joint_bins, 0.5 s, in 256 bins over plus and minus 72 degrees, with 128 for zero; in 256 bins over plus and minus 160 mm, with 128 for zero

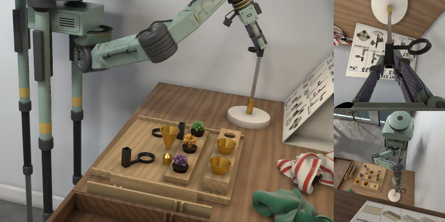R joints 40 109 -60 92 87 -93 42, 808 109 298, 55 14 -83, -25 97 0, 18. Torso joints 621. Base. Camera 771 -1388 619, -17 91 -39, 97 22 9

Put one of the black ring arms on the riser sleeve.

128 127 128 130 127 129 129 20 128 128 128 128
